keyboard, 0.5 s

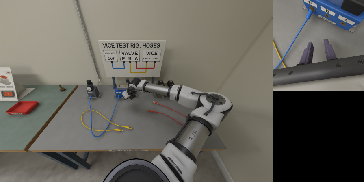R -75 512 525, -31 87 38, 77 -1 64, 28. Base. Head 0 40. Camera 622, 0 64 76, 100 0 0

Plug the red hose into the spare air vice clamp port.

B 0 -43 0.0
